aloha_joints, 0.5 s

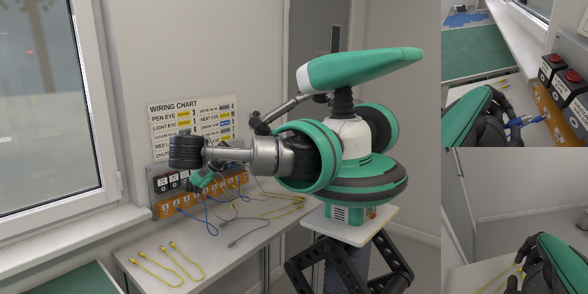R joints 125 24 -124 106 -83 109 25, 448 -197 282, 44 -30 -85, -57 -82 0, 10, tips 17 29 106, 17 65 108, 6 43 74, -10 40 66, -21 39 59. L joints 103 50 -112 117 -128 95 -7, 506 241 203, 54 -9 -84, 3 -99 12, 2, tips 17 -34 106, 18 -57 108, 7 -45 62, -10 -43 56, -22 -42 51. Torso joints 316. Base. Camera -371 810 666, 74 -61 -27, -65 -76 -5
[1.792, 0.876, -1.953, 2.036, -2.227, 1.666, -0.114, 0.02, 0.017, -0.034, 0.106, 0.018, -0.057, 0.108, 0.007, -0.045, 0.062, -0.010, -0.043, 0.056, -0.022, -0.042, 0.051, 2.174, 0.412, -2.168, 1.847, -1.452, 1.901, 0.429, 0.11, 0.017, 0.029, 0.106, 0.017, 0.065, 0.108, 0.006, 0.043, 0.074, -0.010, 0.040, 0.066, -0.021, 0.039, 0.059, 0.316, 0.000, 0.000, 0.000]

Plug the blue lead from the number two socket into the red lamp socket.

[1.771, 0.734, -1.921, 1.959, -2.172, 1.677, -0.095, 0.00, 0.018, -0.040, 0.104, 0.020, -0.051, 0.104, 0.007, -0.045, 0.062, -0.010, -0.043, 0.056, -0.021, -0.042, 0.051, 2.165, 0.409, -2.172, 1.844, -1.457, 1.895, 0.431, 0.11, 0.017, 0.029, 0.107, 0.017, 0.066, 0.108, 0.006, 0.044, 0.074, -0.010, 0.040, 0.066, -0.021, 0.040, 0.059, 0.320, 0.000, 0.000, 0.000]
